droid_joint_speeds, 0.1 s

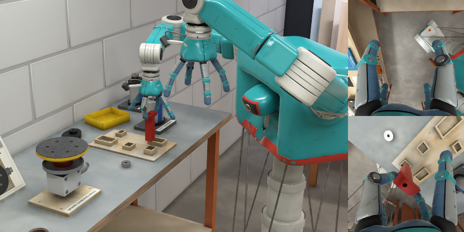R joints 77 71 -71 120 -86 85 19, 398 -267 157, 0 0 -100, -69 -72 0, 49, tips 0 -32 122, 85 0 117, 0 31 123, -85 0 117. L joints 104 68 -59 94 -65 115 -34, 418 276 419, 0 0 -100, 0 -100 0, 126, tips 0 73 123, 73 0 123, 0 -73 123, -73 0 123. Torso joints 452. Base. Camera 796 1379 801, -26 -90 -36, -96 28 1

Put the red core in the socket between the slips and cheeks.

[0.43, 0.14, 0.28, -0.15, 0.55, 0.44, -0.03, 0.72, 0.000, 0.000, 0.000, 0.000, 0.000, 0.000, 0.000, 0.000, 0.000, 0.000, 0.000, 0.000, 0.01, -0.01, 0.00, -0.01, 0.00, 0.00, 0.00, 0.00, 0.000, 0.000, 0.000, 0.000, 0.000, 0.000, 0.000, 0.000, 0.000, 0.000, 0.000, 0.000, -0.002, 0.000, 0.000, 0.00]
